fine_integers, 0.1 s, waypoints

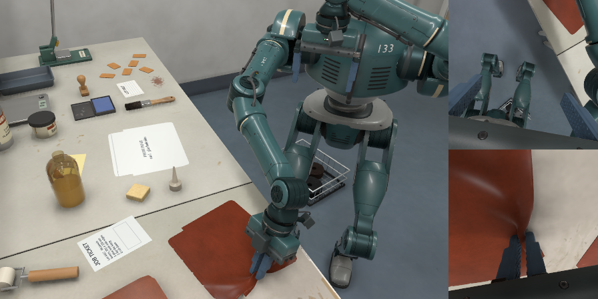R 653 -103 766, 28 -18 -94, 51 86 -1, 9. L 346 -64 1093, 0 0 -100, 0 -100 0, 110. Camera 1182 9 1508, -75 -28 -60, -35 94 1
65346,-10335,76560,7378,27206,-1427,886,34575,-6445,109278,31408,14,13,11000

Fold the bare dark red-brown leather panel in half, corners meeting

65161,-10674,76060,7407,27216,-1521,815,34647,-6462,109248,31412,20,5,11000
